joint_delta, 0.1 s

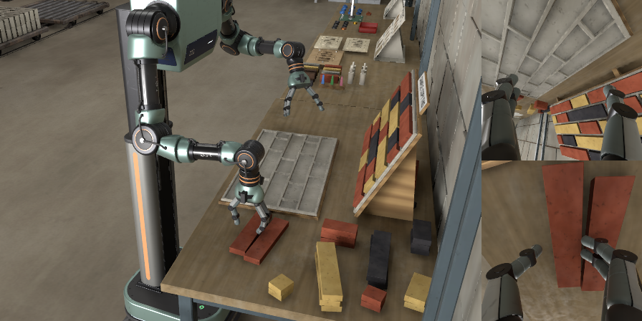R joints 3 16 94 17 -96 5, 433 -329 897, 0 0 -100, 100 -6 0, 60, tips 0 -39 146, 12 38 147, -12 38 147. L joints -16 47 123 59 -69 -116, 422 271 1033, 35 -40 -85, 74 67 0, 126, tips 0 75 145, 12 -74 147, -12 -74 147. Torso joints 880. Base. Camera 879 -1488 1791, -33 81 -48, 92 38 0

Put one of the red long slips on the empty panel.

R499499496499504499501t500500500i500500500m500500500
